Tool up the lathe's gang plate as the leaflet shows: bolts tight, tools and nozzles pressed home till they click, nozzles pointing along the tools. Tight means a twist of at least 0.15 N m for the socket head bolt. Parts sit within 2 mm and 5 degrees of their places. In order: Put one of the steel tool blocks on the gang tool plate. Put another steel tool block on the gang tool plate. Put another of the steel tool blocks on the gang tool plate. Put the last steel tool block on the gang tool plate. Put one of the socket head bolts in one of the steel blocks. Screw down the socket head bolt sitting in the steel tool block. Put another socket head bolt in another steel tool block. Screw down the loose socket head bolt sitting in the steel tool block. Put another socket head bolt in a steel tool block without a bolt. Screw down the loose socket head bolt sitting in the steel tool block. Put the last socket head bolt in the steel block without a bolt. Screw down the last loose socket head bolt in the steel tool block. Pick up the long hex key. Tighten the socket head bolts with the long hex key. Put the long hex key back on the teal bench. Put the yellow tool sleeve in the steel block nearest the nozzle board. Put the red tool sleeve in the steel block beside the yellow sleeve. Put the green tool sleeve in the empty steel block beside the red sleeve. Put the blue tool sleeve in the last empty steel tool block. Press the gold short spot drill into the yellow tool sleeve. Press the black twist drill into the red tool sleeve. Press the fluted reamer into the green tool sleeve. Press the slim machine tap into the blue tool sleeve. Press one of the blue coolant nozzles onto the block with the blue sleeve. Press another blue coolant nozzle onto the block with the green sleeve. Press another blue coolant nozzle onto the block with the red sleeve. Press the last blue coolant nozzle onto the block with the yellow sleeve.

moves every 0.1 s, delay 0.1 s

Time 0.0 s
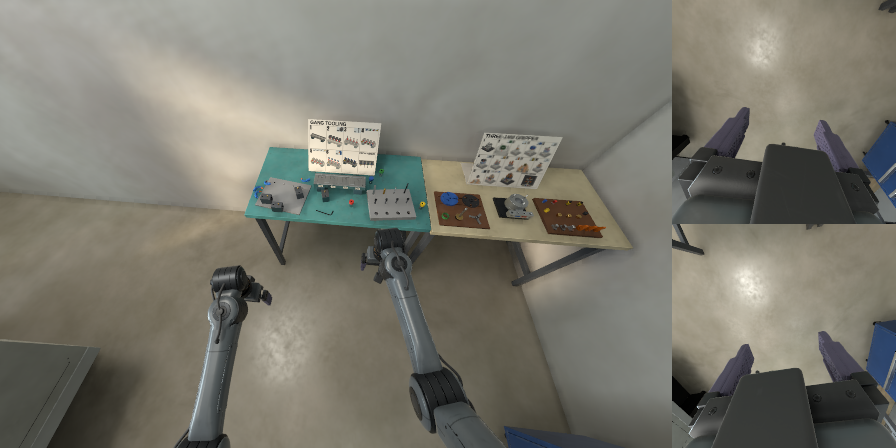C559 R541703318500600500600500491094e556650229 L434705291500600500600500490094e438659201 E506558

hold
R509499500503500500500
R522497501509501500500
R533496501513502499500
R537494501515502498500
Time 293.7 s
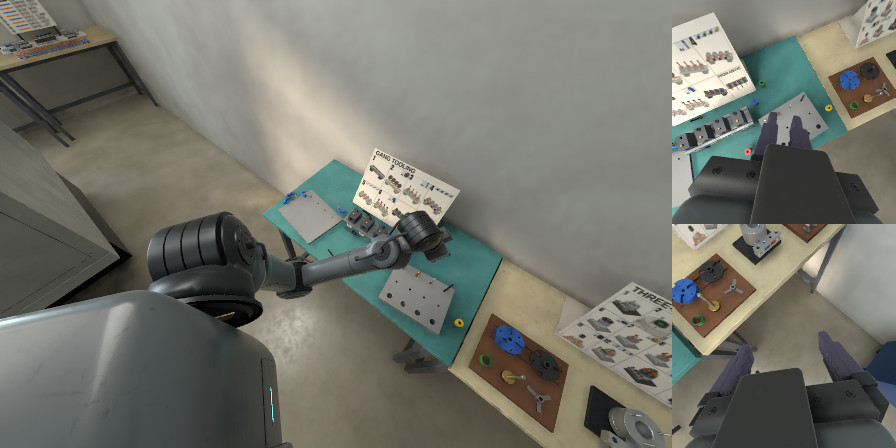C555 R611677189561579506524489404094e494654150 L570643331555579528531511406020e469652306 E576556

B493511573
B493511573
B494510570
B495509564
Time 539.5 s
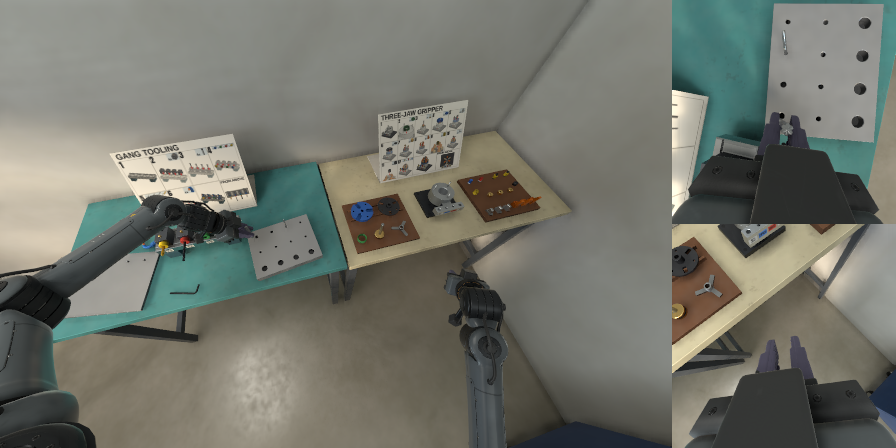C559 R595676306526579556595489471020e568653188 L420684348539588528525519405015e367599266 E515560

L490501479520518516500
L488501482519517517500
L488501486516514516500
L488501490513511514500
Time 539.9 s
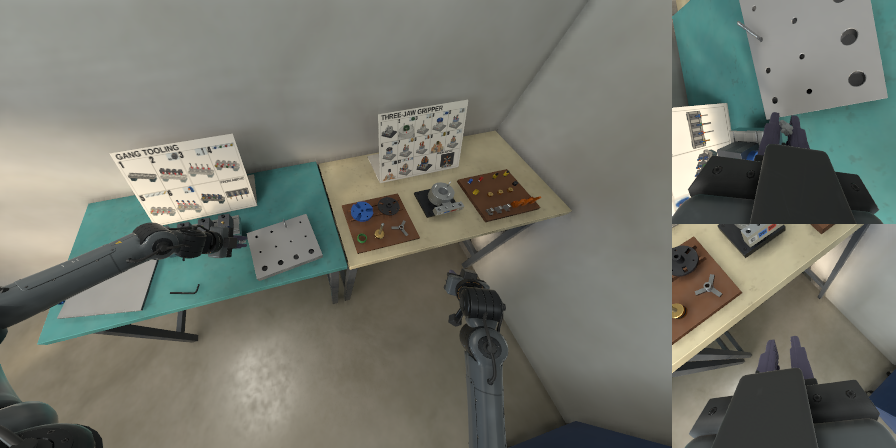C559 R595676306526579556595489471020e568653188 L415684339526585545491549413015e357590255 E515560

L487501491512512515500
L486500491512513518500
L484500489513514521500
L482501488513514522500
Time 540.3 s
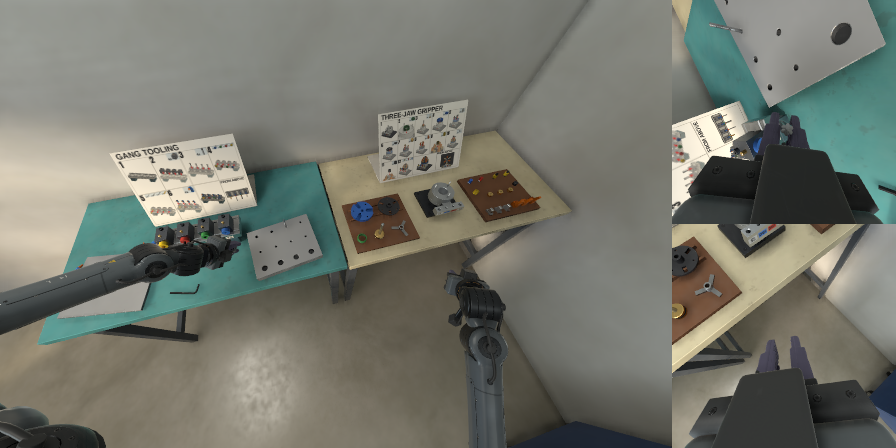C559 R595676306526579556595489471020e568653188 L409684335514581557462558428015e354585251 E515560

L485501490511511519500
L488500493509509516500
L486500494508510519500
L482500493509511523500
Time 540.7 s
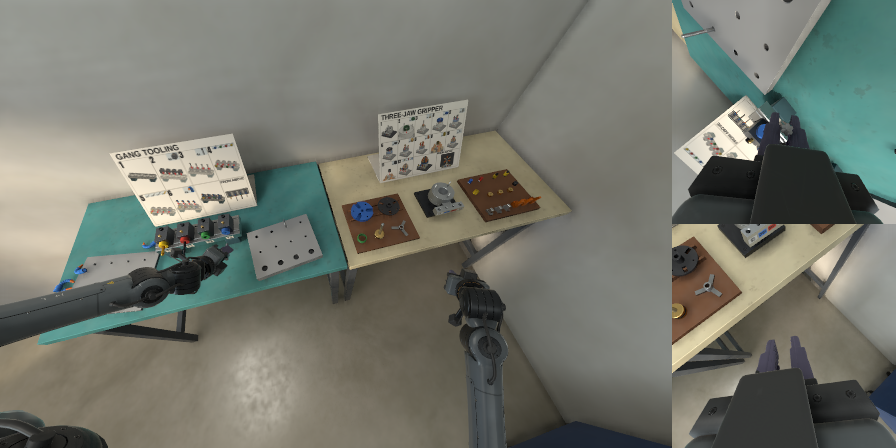C559 R595676306526579556595489471020e568653188 L402685330502573568434552446015e353582248 E515560

L478500494509511526500
L475500495509511528500
L473500498509511529500
L473499500508509528500
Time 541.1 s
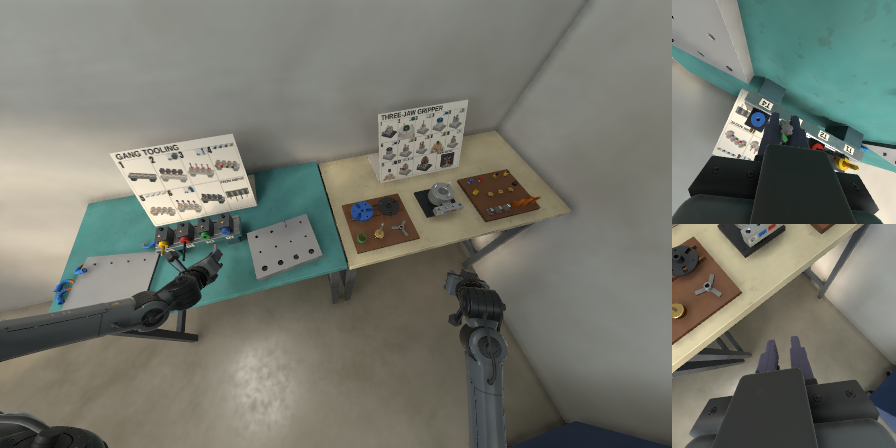C559 R595676306526579556595489471020e568653188 L392685328487561578410526465015e353585247 E515560

L479499505505506521500
L486499508503504513500
L492499508502502507500
L497500504501501503500
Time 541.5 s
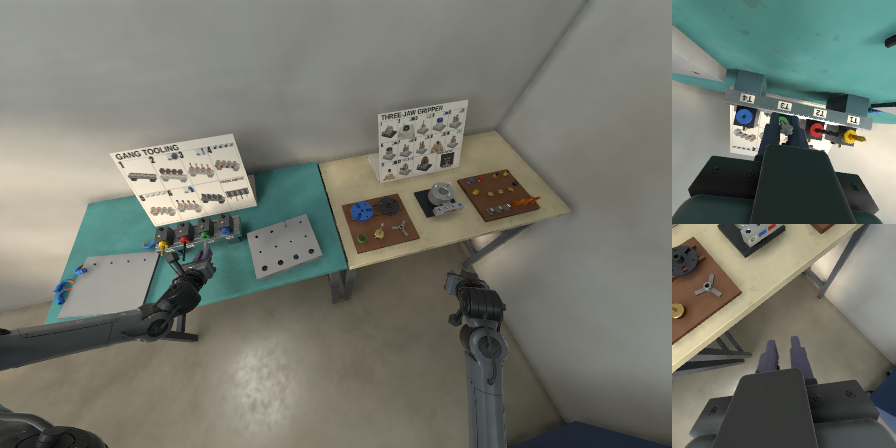C559 R595676306526579556595489471020e568653188 L384684330479551583403502474015e354590246 E515560

L499500502
hold
hold
hold
hold
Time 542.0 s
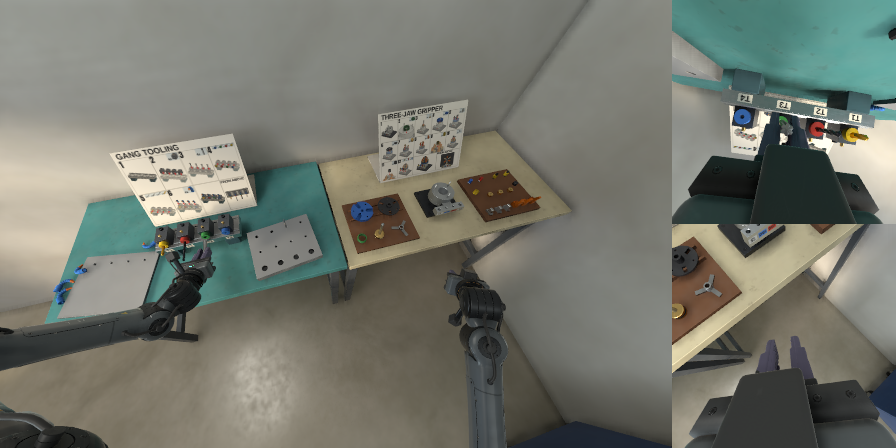C559 R595676306526579556595489471020e568653188 L383684331478550584403501475015e354591246 E515560

L500499501
L499499503
L499499505
L499499506501500500500
L499498506
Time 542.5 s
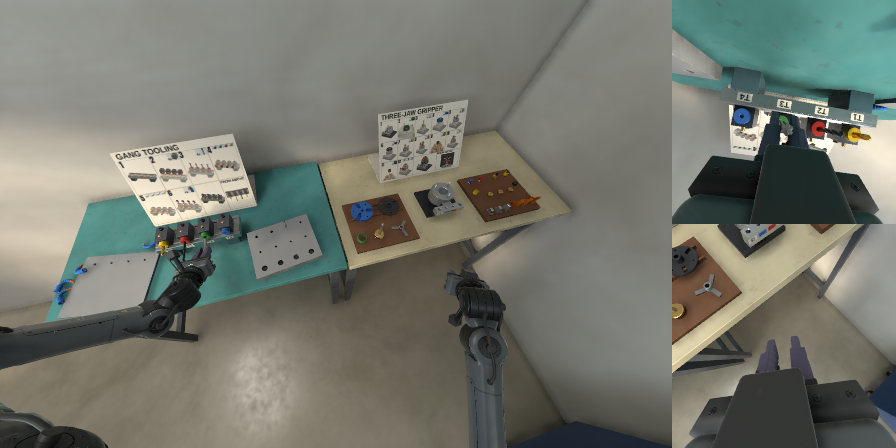C559 R595676306526579556595489471020e568653188 L383684332478550584403501475015e354591247 E515560

L499499506
L498499506
L499500505
L499500505
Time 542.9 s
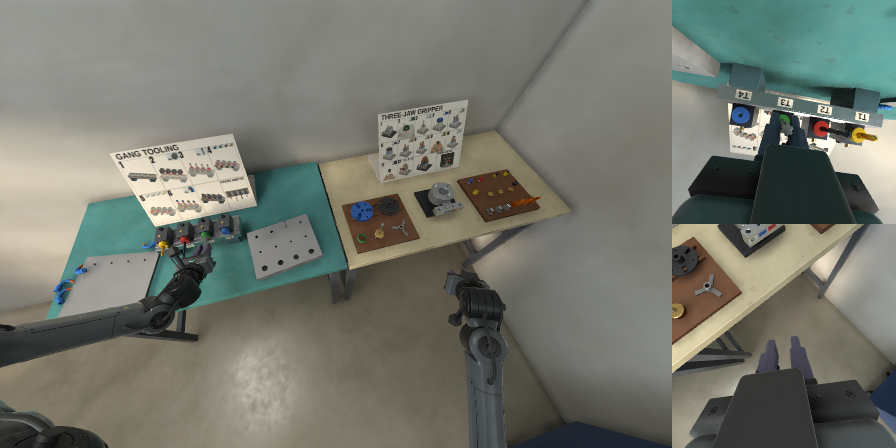C559 R595676306526579556595489471020e568653188 L383684335478550584403501475015e354591247 E515560

L499500505
L498499505
L498500505
L498500506
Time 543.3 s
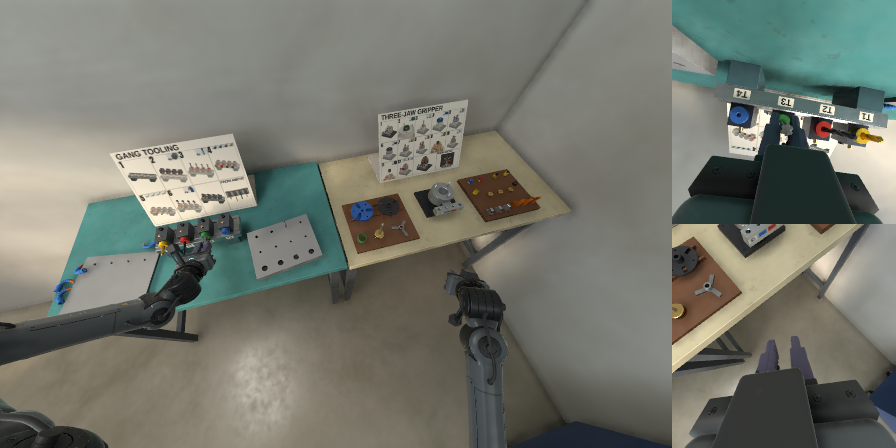C559 R595676306526579556595489471020e568653188 L382684337478550584403501475015e355591247 E515560

L499500506
L499500505
L499500505
L499500505
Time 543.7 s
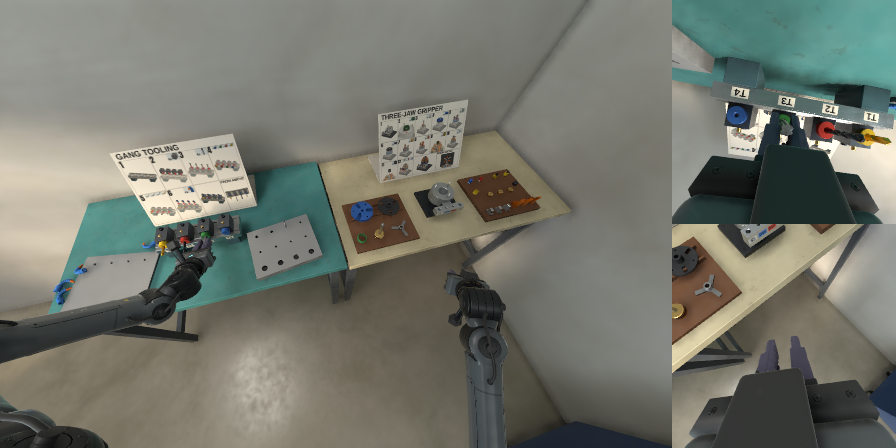C559 R595676306526579556595489471020e568653188 L381684340478550584403501475015e355592248 E515560

L498499505
L498499506
L498500505
L499499505
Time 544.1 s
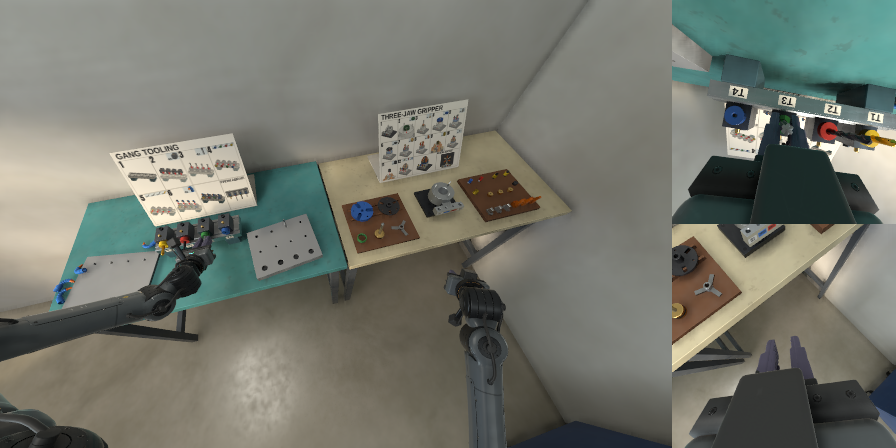C559 R595676306526579556595489471020e568653188 L381684341479550584403501475015e355592248 E515560

hold
hold
L500499501500500500500
hold
